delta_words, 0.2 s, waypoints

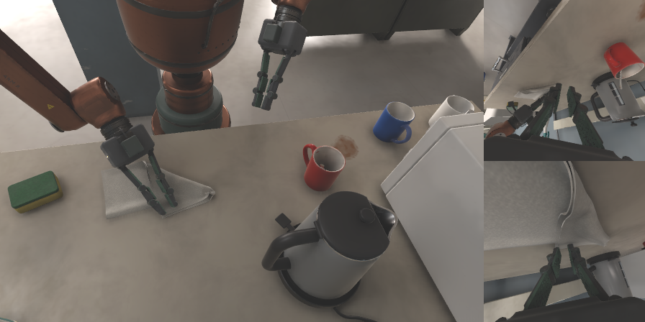R -133 618 322, 52 64 -56, 73 0 68, 20. L 90 492 547, -23 74 -63, 72 -31 -62, 17. Camera 643, 6 81 59, 100 -8 0

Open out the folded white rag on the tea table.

R down 2 close 10 L right 0
